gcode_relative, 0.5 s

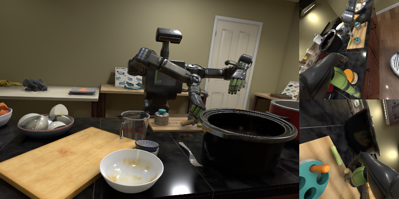R 573 6 41, 10 -41 -91, 97 23 0, 9, tips 15 29 124, 15 63 126, 6 44 66, -10 41 59, -21 40 54. L 378 358 171, 0 0 -100, -64 77 0, 96, tips 15 12 123, 21 -106 124, 4 -106 125, -13 -107 122, -28 -104 102. Base. Camera 1348 -400 325, -95 23 -22, 21 97 8

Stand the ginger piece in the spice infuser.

T1 G91 G1 X-1.9 Y-0.1 Z28.5 A8.1 B2.0 C0.1 S0.0
